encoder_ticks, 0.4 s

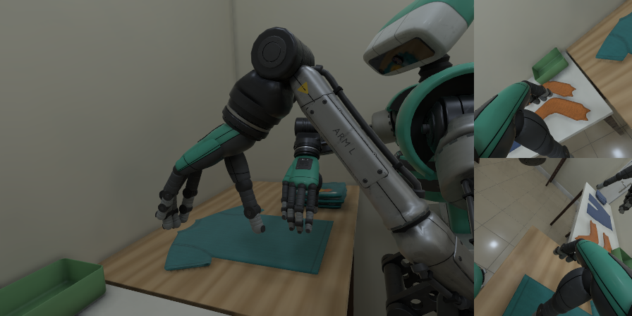R joints 84 19 -78 118 76 -66 6, 317 137 922, 0 0 -100, 0 100 0, 96, tips 15 -12 123, 21 106 124, 4 106 125, -13 107 122, -28 104 102. L joints 9 52 44 126 66 -106 7, 389 438 1019, 0 0 -100, -100 0 0, 96, tips 15 12 123, 21 -106 124, 4 -106 125, -13 -107 122, -28 -104 102. Torso joints 205. Base. Camera 205 773 1160, 40 -90 -15, -92 -40 -6
3004,2267,1166,3389,2914,1295,2117,96,15,-12,123,21,106,124,4,106,125,-13,107,122,-28,104,102,2154,2644,2552,3478,2799,837,2127,96,15,12,123,21,-106,124,4,-106,125,-13,-107,122,-28,-104,102,205,0,0,2048

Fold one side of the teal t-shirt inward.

3000,2268,1161,3388,2907,1300,2116,95,15,-8,125,21,103,125,4,104,125,-13,104,122,-28,102,103,2132,2691,2514,3454,2849,906,2107,95,15,8,125,21,-103,125,4,-103,125,-13,-104,122,-28,-102,104,204,0,0,2048
